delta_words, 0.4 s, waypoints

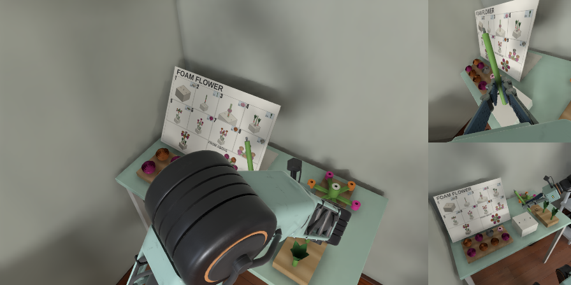R 67 657 463, -39 57 72, 92 17 36, 12. Base. Camera 842, -4 73 68, 100 6 0

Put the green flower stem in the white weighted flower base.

R left 10 down 4 near 7 tipaway 20 cw 8 tipright 1 close 12 B500500500
